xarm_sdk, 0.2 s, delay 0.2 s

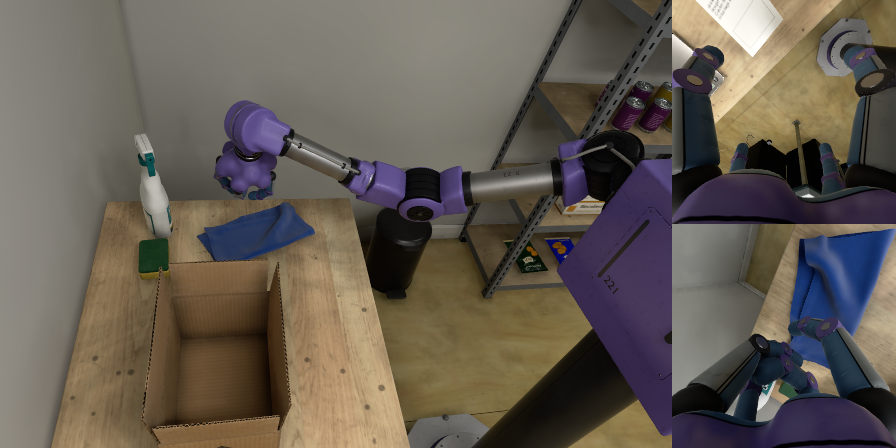R 714 -555 115, 4 -31 -95, 37 89 -27, 0, tips 0 22 147, 22 0 179, 0 -24 103, -22 0 179. L 444 406 299, 0 0 -100, 0 -100 0, 195, tips 0 110 179, 110 0 179, 0 -110 179, -110 0 179. Camera 781 300 940, -24 -64 -73, -97 21 13
right.set_servo_cartesian([714.5, -555.2, 115.4, -164.2, 8.6, 159.8])
right.set_gripper_position(0)
right.move_thumb(0.0, 22.2, 146.8)
right.move_index(22.1, 0.2, 179.1)
right.move_middle(0.0, -24.1, 102.8)
right.move_ring(-22.5, -0.3, 179.1)
left.set_servo_cartesian([444.1, 405.8, 298.6, -179.8, 0.0, 0.0])
left.set_gripper_position(850)
left.move_thumb(0.0, 109.8, 178.8)
left.move_index(109.9, 0.0, 178.8)
left.move_middle(0.0, -109.9, 178.8)
left.move_ring(-109.9, 0.0, 178.8)

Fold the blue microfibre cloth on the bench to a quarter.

right.set_servo_cartesian([756.9, -543.1, 99.6, -156.6, 5.0, 175.8])
right.set_gripper_position(1)
right.move_thumb(0.0, 28.0, 138.4)
right.move_index(22.0, 0.2, 179.0)
right.move_middle(0.0, -24.7, 109.7)
right.move_ring(-21.9, -0.3, 179.4)
left.set_servo_cartesian([444.1, 405.6, 298.6, -180.0, 0.0, 0.0])
